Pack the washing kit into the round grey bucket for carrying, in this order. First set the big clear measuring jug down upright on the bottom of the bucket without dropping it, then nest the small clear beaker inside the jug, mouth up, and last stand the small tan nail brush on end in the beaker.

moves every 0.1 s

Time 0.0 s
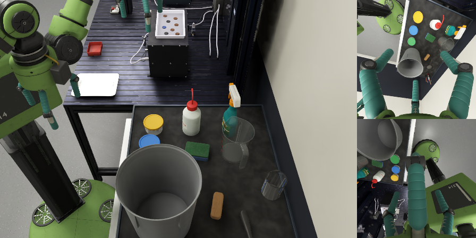C549 R431617367500600500429500429102e383591326 L477602434500600500571500571102e443576487

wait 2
L502500502
L504501506499501499500
L508502511497501499500e499507509
L511504516496502498500e498510513
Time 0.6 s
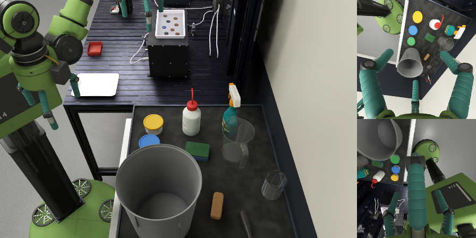C549 R431617366500600500429500429102e383591326 L478602435501600499571500570102e444577488

L515506521495503498500e497513517
L517508525494504497500e498517520
L520511529493505497500e498521522
L523515532492506497500e499525524
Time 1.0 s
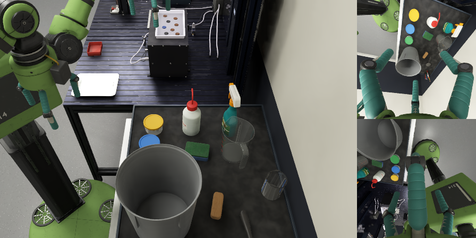C549 R431617367500600500429500429102e383591326 L483604443503600493574503567102e443582494

L525519534492508496500e500529525
L527524535492510496500e501532525
L528529534493512495500e503536524
L529534532493514495500e506539521
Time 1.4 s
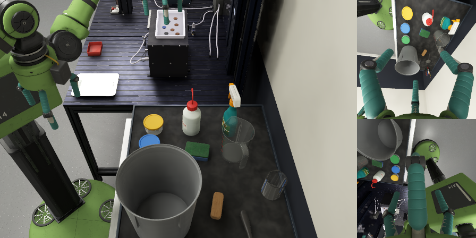C549 R431617367500600500429500429102e383591326 L491611453506598483580506560102e443592502

L530538528494516495500e508543519
L531543522494518494500e512544515
L532546516495521493500e515545511
L533548508497523492500e518545506
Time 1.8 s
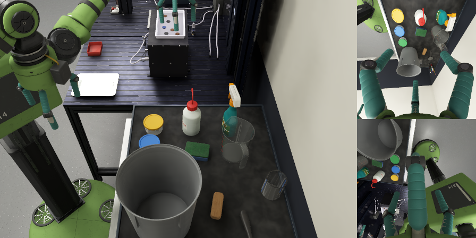C549 R431617367500600500429500429102e383591326 L501623461507596474590505543102e446606507

L533548500498526492500e522542500
L533547491500528491500e525541495
L533544483502530489500e526537491
L532539476504532488500e528532486
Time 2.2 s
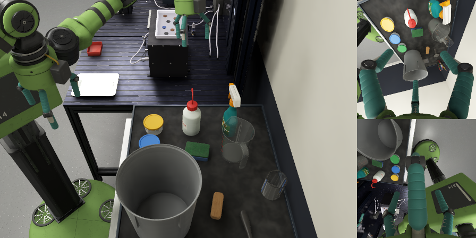C549 R431617367500600500429500429102e383591326 L511638460508595470599497515102e454619507

L532533471505533486500e530527482
L531527467507534485500e530521479
L530520464508534484500e529514477
L529513463510534483500e527508476
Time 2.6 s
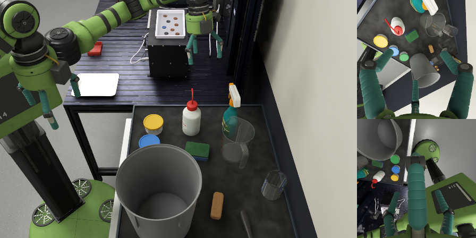C549 R431617367500600500429500429102e383591326 L521648451512595472596482479102e463626500

L528507463512533482500
L527501465513532482500
L525495467514531482500e521497473
Re500499500 L524489470514529482500e518490476
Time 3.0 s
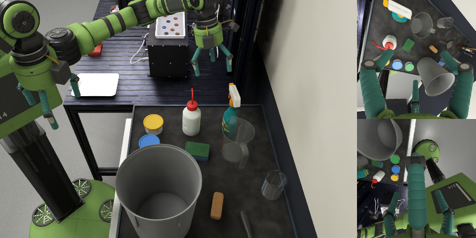C549 R431617367500600500429500429102e383591326 L530649440521595479577471444102e471627492

L522485473515526482500e514486479
L521482477515524483500e511483481
L519478480515522483500e510482482
L516479484514518485500e507485486
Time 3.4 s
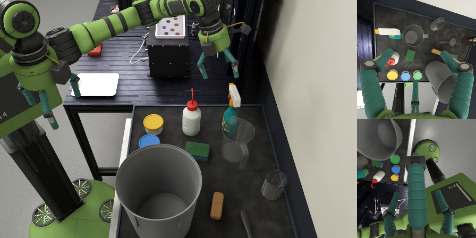C549 R431617367500600500429500429102e383591326 L535645432532594485556469423102e475623485

L513481488512515487500e505486489
L511483490511513489500e504487490
L509485493509510491500e503489492
L507488495507507494500e501492495
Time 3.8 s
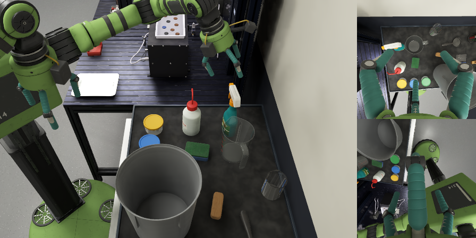C549 R431617367500600500429500429102e383591326 L540639428544590492537474411102e476619482

L505492497504504496500
hold
L501498500501501499500
hold
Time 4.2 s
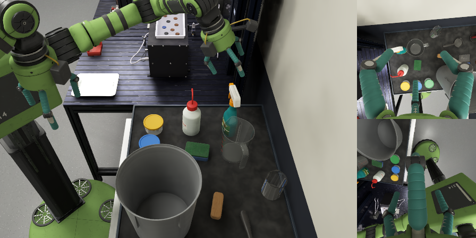C549 R431617367500600500429500429102e383591326 L541637427546588493532476408102e477617481

hold
L500500500
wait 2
R500504500e500505500 L500504500e500504500
R500511500e500512500 L500511500e500511500
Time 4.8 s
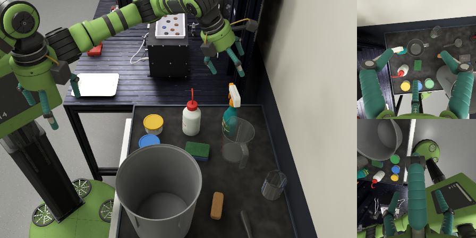C549 R431617367500600500429500429102e383591326 L541637427547588494532476408102e477617481

R500520500e500521500 L500520500e500520500
R500529500e500528499 L500529500e500527501
R500534500e500532498 L501535500e499531502
R500535500e500532498 L501535500e499532502
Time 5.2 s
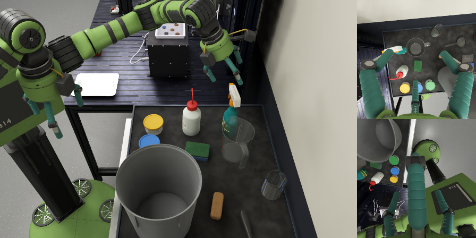C549 R431625367500600500429500429102e383598325 L541645427546588494532476408102e477624481

R500533500e500531499 L500533500e500531501
R500531500e500530500 L500530500e500531500
R500530500e500531500 L499530500e500531500
R500530500e500530500 L500530500e500531500
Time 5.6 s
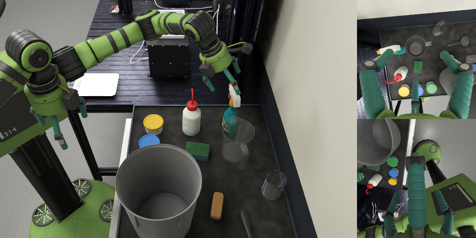C549 R431636367500600500429500429102e383608325 L541656427547588494532476408102e476634481

R500526500e500528502 L500526500e500528499
R500518500e500522503 L500519500e501522498
hold
R500503500
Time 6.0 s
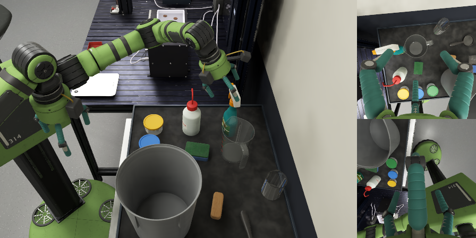C549 R431642367500600500429500429102e383616326 L541662427546588494532476408102e477642481

hold
L500500500
hold
hold
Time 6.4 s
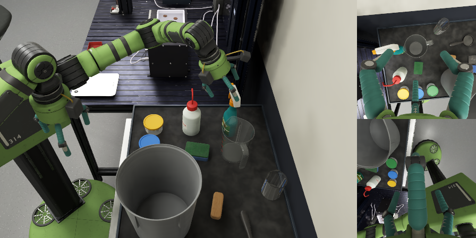C549 R431642367500600500429500429102e383616326 L541662427547588494532476408102e477642481

L501517500501500507484
L501535499502500514467
L502553500503500520500
L503562500503500522465
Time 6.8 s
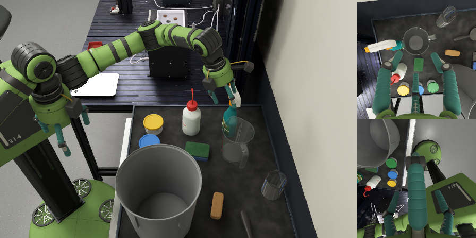C549 R431642367500600500429500429102e383616326 L541672427534594496535483408063e478643479

L504566500503500522500
L505565500502500519500
L504559501501500515500
L503551501501500510500
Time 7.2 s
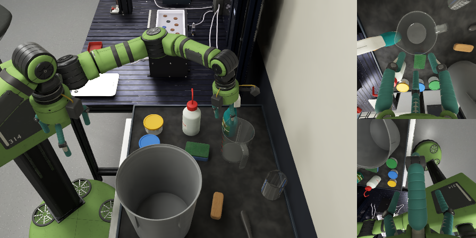C549 R431642367500600500429500429102e383616326 L543692427514599498538493408056e481645472

L501535502
L501520501e501502498
hold
hold
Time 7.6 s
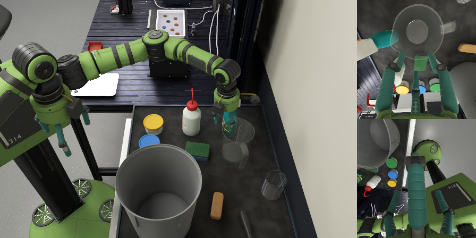C549 R431642367500600500429500429102e383616326 L543699428510599499538495408056e482647471

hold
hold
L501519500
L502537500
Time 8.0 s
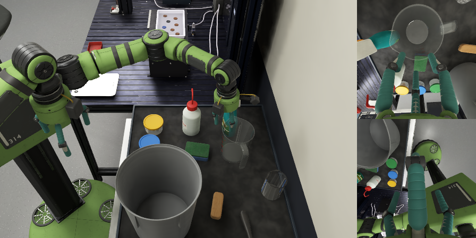C549 R431642367500600500429500429102e383616326 L543701427511599499538495408056e482647471

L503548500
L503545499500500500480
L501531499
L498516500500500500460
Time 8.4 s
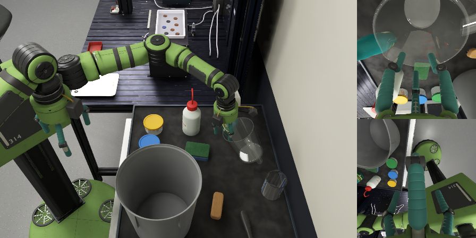C549 R431642367500600500429500429102e383616326 L544713427510599499538495408056e483651470

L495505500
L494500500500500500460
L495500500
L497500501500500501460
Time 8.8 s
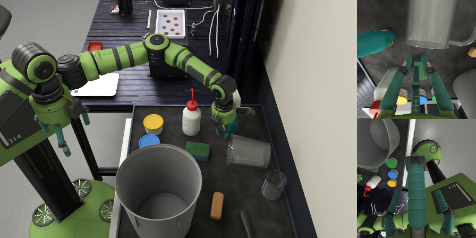C549 R431642367500600500429500429102e383616326 L542714427511599499538495408012e482652471

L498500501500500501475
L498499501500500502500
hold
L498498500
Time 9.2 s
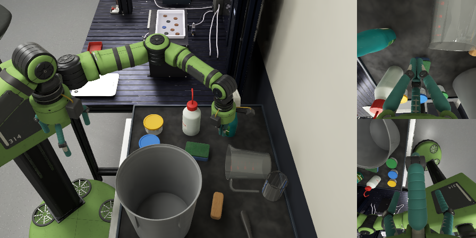C549 R431642367500600500429500429102e383616326 L542714428509600499538496408002e482652471

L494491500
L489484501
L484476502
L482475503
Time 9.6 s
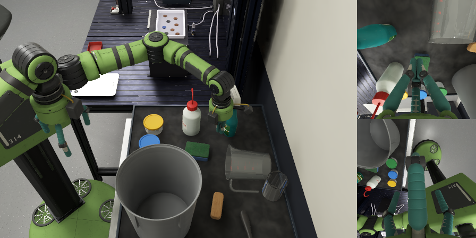C549 R431642367500600500429500429102e383616326 L539709428509600499538495408002e481651474

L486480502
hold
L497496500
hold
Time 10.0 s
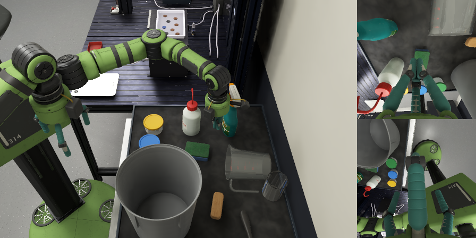C549 R431642367500600500429500429102e383616326 L536705428509600499538496408002e480650477

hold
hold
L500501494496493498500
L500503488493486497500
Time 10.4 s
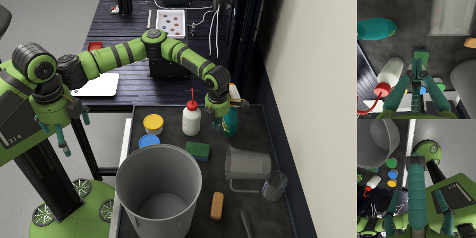C549 R431642367500600500429500429102e383616326 L536705428509600498539495408002e480650477

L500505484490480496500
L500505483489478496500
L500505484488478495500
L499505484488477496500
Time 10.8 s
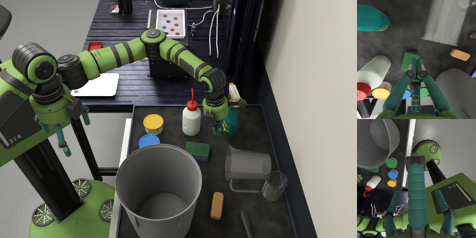C549 R431642367500600500429500429102e383616326 L536707422516598489560482422002e479652479

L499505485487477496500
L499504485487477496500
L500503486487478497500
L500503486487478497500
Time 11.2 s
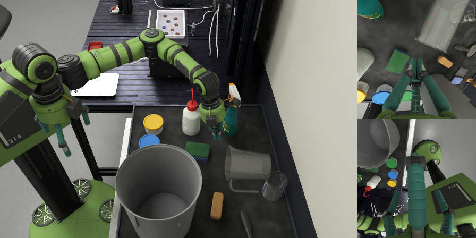C549 R431642367500600500429500429102e383616326 L536709418523595481576470442002e477653482

L500503487487478497500
L499503487486478497514
L499502488486478497504
L499502489486478498500
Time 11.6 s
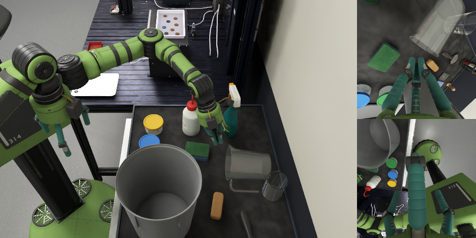C549 R431642367500600500429500429102e383616326 L535709414532591474586461467003e476654484

L499501490486478498500
L499502490486478499510
L499502490486479499500
L499502491485479499515
